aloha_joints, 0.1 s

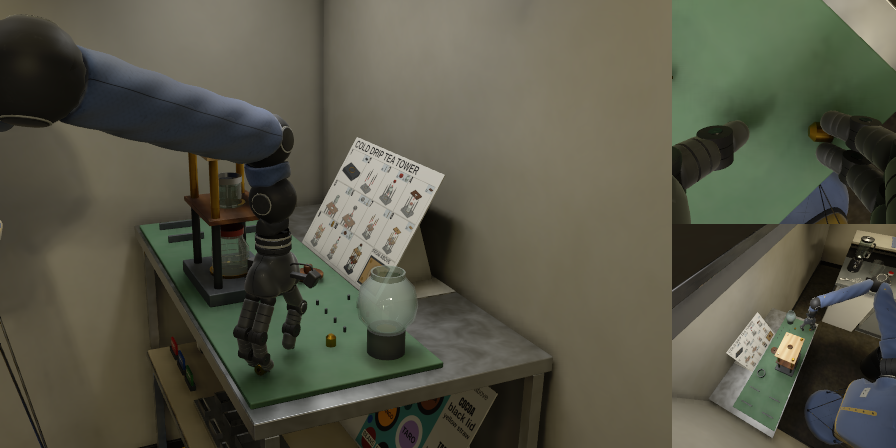R joints 120 58 -132 112 -70 8 -84, 676 -444 44, -1 0 -100, -72 -70 0, 60, tips 0 -42 176, 15 41 178, -15 40 178. Torso joints 604. Base. Camera 482 -1605 643, 24 92 -31, 97 -25 1
[2.094, 1.010, -2.309, 1.953, -1.215, 0.146, -1.473, 0.39, 0.000, -0.042, 0.176, 0.015, 0.041, 0.178, -0.015, 0.040, 0.178, 0.604, 0.000, 0.000, 0.000]

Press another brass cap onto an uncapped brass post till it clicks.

[2.091, 1.009, -2.309, 1.952, -1.213, 0.144, -1.472, 0.39, 0.000, -0.042, 0.176, 0.015, 0.041, 0.178, -0.015, 0.041, 0.178, 0.604, 0.000, 0.000, 0.000]
